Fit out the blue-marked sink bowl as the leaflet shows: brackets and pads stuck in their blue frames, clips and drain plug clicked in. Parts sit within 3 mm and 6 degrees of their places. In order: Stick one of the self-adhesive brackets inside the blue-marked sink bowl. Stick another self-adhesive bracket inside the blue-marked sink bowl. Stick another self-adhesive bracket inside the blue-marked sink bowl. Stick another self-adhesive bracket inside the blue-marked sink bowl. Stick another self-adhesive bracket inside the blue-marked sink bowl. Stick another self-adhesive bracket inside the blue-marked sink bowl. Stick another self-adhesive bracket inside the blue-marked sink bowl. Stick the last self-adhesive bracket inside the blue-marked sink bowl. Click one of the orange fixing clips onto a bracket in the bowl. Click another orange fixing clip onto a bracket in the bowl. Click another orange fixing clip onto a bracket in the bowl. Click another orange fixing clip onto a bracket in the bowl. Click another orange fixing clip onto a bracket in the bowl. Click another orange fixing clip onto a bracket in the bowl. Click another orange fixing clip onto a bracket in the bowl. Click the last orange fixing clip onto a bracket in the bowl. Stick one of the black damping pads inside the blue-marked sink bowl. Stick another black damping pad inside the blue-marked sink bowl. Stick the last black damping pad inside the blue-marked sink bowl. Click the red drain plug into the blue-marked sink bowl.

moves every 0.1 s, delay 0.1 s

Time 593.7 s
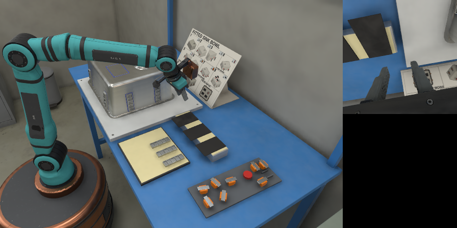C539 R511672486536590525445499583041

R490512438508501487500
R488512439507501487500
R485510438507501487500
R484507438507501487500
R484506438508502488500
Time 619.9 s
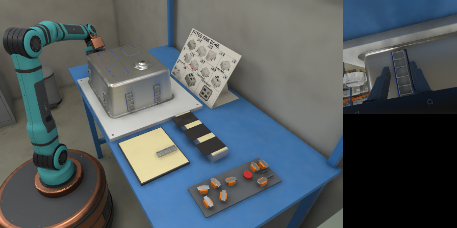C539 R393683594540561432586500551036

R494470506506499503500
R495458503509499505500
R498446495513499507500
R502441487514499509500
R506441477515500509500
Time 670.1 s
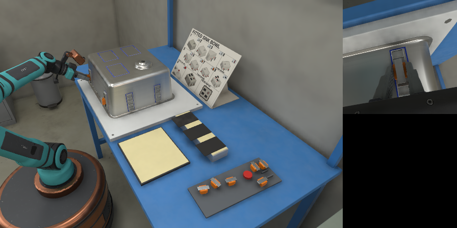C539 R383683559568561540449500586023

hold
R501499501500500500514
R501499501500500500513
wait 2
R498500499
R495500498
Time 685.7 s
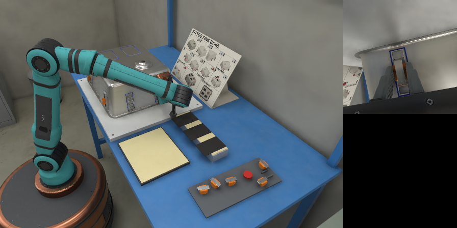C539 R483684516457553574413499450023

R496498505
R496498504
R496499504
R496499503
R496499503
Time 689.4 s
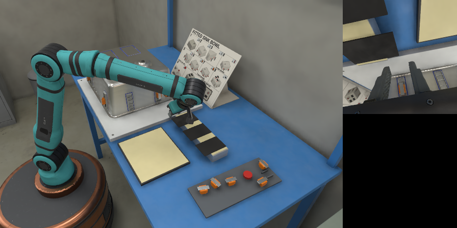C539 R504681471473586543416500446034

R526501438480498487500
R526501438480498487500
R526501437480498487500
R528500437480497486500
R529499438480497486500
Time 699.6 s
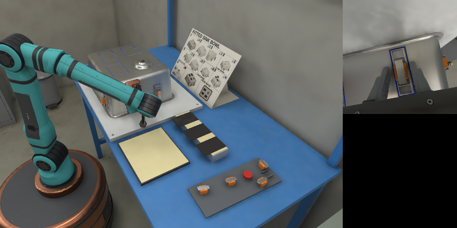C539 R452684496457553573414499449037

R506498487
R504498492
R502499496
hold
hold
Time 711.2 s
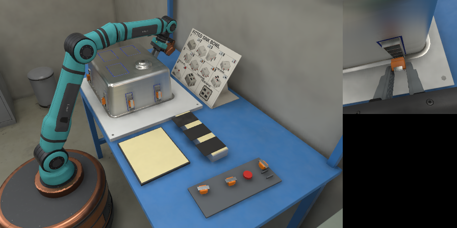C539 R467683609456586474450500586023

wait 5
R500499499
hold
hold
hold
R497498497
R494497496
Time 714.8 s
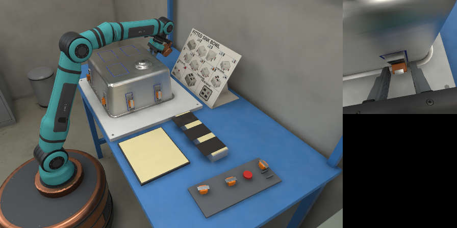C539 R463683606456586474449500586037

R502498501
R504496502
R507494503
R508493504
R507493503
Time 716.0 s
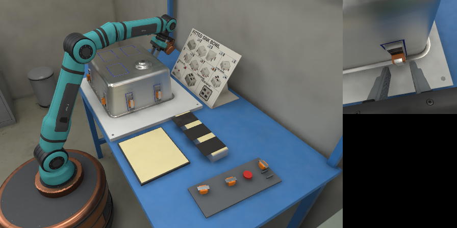C539 R467681608456586474449500586037

R502493498501501499497
R506486496501502498500
R518480488503505495500
R529480479504508491500
R540487468506511487500
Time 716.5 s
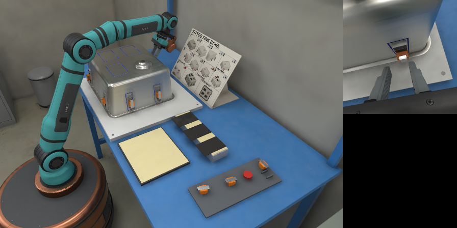C539 R474675604461590480455500590034

R545494462507513485500
R546500457507514484500
R546504454506514484500
R544504451504514484500
R542503448503514484500
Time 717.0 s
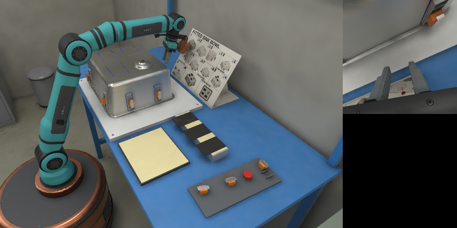C539 R493675587478597494473500596034

R540501447503515485500
R537500446502514485500
R535500444501514486500
R533500443500514487500
R532500442500514487500
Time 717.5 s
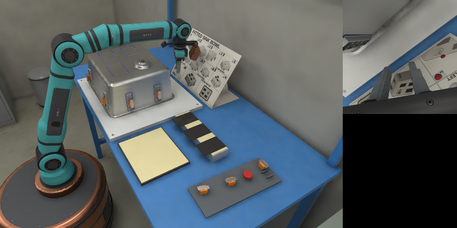C539 R510676562499600500495500600034

R531501441500514487500
R530500440499513487500
R530500439498514488500
R530500440498514489500
R530500440497514489500
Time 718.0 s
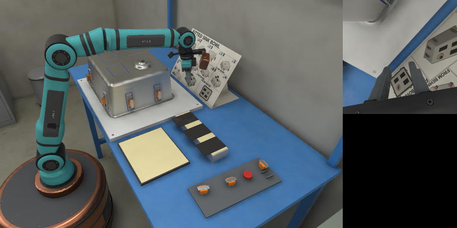C539 R525677536516599498517499599034

R531499439497514488500
R531499438496514488500
R532500438495514488500
R532501439495513488500
R534502441494514488500
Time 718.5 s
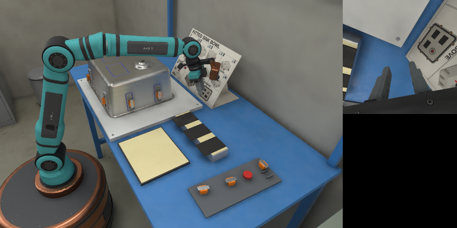C539 R541677506533594487539499592034

R534503443494514488500
R535504443493514489500
R534505441493514489500
R534503440492514489500
R533501440492514488500
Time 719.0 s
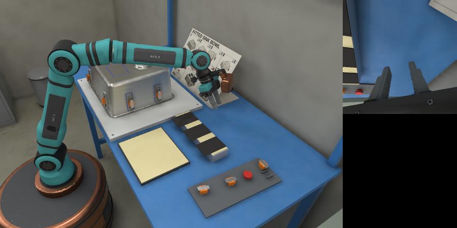C539 R555679483542586471557500582034

R532501441491514489500
R531501440490514489500
R530501439490514490500
R530500438490514490500
R530500439490514491500
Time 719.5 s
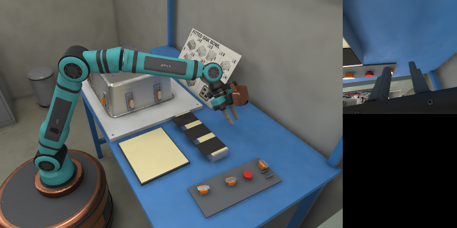C539 R570680456546574451573500568034

R531500439489514491500
R530502440488514492500
R528504440488513492500
R524508445489512493500
R521512450491510494500
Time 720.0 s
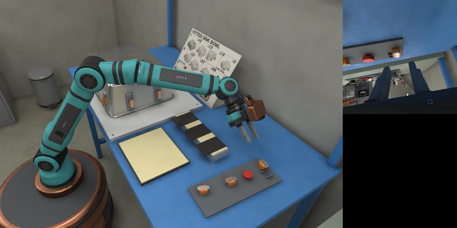C539 R583682429542559431585500552034

R516517463493507496500
R512520473495505498500
R506518485
R503512492
R501506497
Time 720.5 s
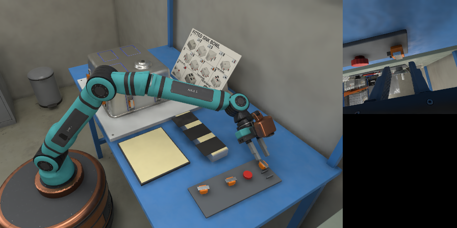C539 R589690417539553425589500546034

hold
hold
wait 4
R498497501
hold
hold
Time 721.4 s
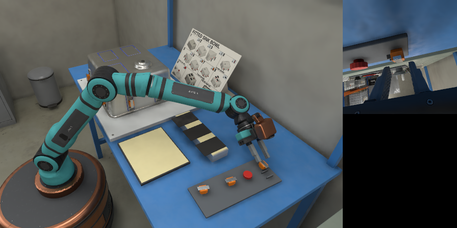C539 R589691418539553425589500546034

hold
hold
R500503498500501499500
R501507497500502499500
R502510496
R502509497500501500500
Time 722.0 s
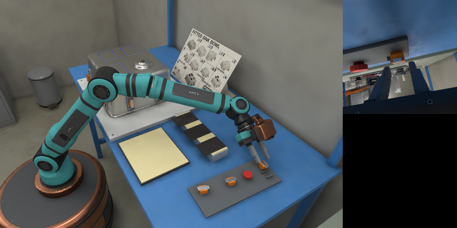C539 R590694417538553424590500544034

R501506497
R500504498
hold
hold
hold
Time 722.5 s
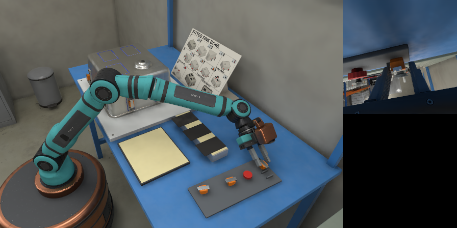C539 R590696416537553424590500544034

R499498500500500500466
hold
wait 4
R497495499
R496491499
R496485499
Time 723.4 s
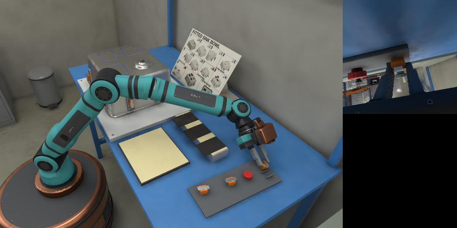C539 R590695416537553424590500544023

R498481500
R499481500
R499484500
R498490500
hold
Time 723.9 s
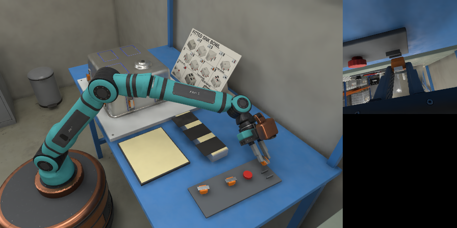C539 R589689416537553424590500544023

hold
hold
R498491502
R496484506501498500500
R491477517504494502500
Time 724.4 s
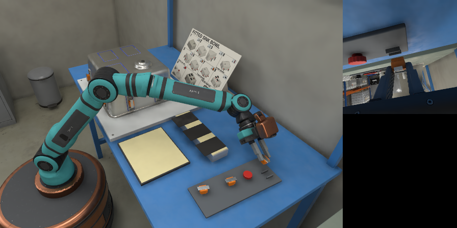C539 R589686417538554425589500545023

R484477530507490504500
R478483542510487506500
R474490550512484507500
R472496552512483508500
R470498553512483509500
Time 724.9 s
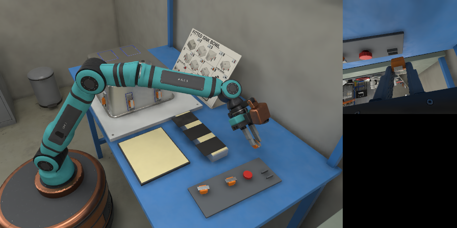C539 R579681436546568443577500563023

R470499553512483510500
R471498553512483511500
R472497553511483512500
R471496552510483512500
R470496553509483512500
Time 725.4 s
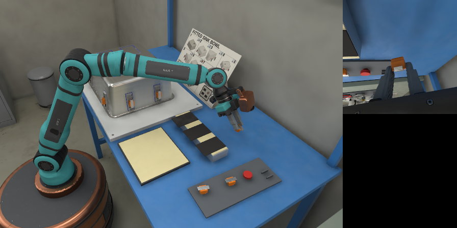C539 R568680457546582465561501580023

R468496554509483513500
R467496554508483513500
R466496553508482513500
R464498552506482513500
R462500551505482513500
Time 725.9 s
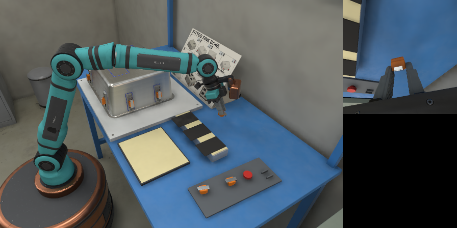C539 R552679483534593487535501594023

R461502551504482513500
R460501550504481513500
R460501550503481513500
R460500549502481513500
R461499549501482513500
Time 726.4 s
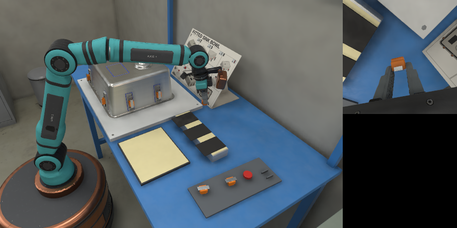C539 R535680506518598498506501600023

R462499547501482514500
R463498546500482515500
R464497545499483515500
R467496545498484516500
R469495544497485517500
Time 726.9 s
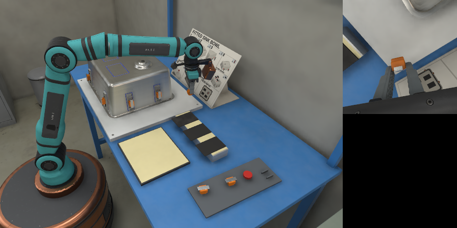C539 R519679526496600498479501598023

R472494543496485517500
R474493542495486518500
R474491541494487518500
R475493540493488518500
R476497536493488517500
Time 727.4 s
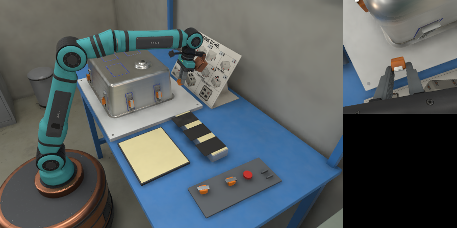C539 R509677543474596488461501592023

R478503532493490516500
R480510523494492513500
R482516515495495509500
R487515506497497505500
R491511502
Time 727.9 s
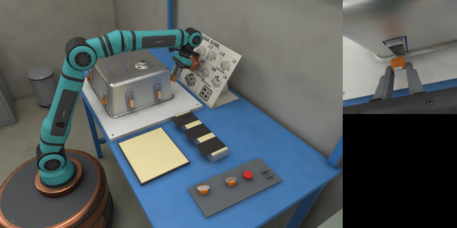C539 R500682552460588476450501587023

R496506501
hold
hold
hold
R497498497
R495498495
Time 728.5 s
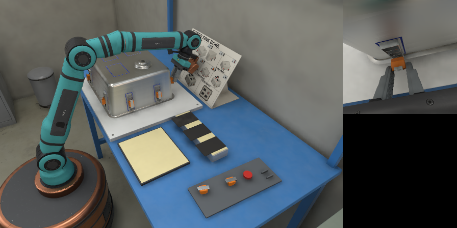C539 R500683553459588476450501586023

hold
hold
hold
hold
R498498500500500500506
R498497499
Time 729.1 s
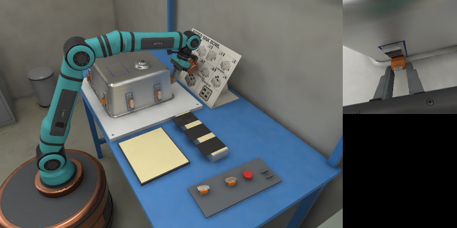C539 R499683551459588476450501587023

R497497498
R495498497
R494499497
R494499498
R494500497
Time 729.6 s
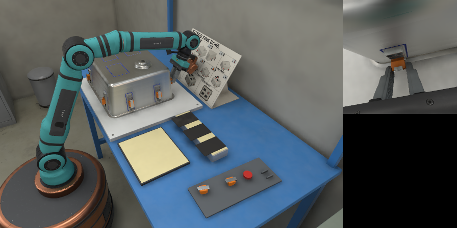C539 R498683551460588476450500587023

R495500497
hold
hold
R497500499499499501514
R498500499499499500513
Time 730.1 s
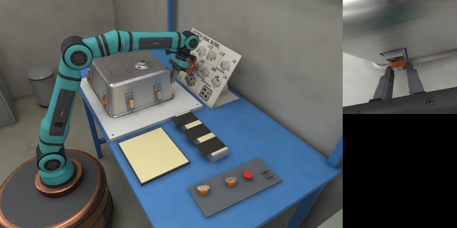C539 R497683550459588476450500586035

hold
R499499500500500500500
R499498501
R500498502
R503497503
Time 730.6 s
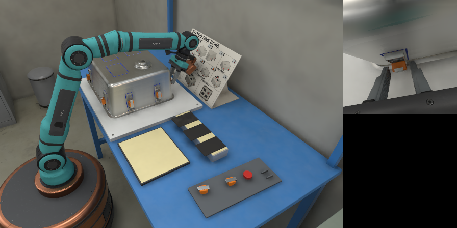C539 R497683550459588475449501586037

R505496504
R507493505
R507491505
R506490504
hold
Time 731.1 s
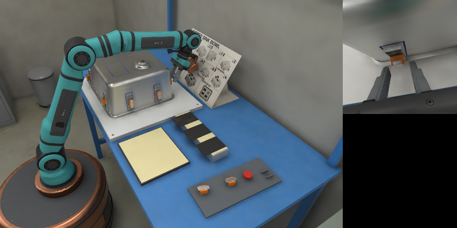C539 R500681552459588475449501586037

hold
hold
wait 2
R501492500500502499503
R503486499501504498500
R507484496502509497495
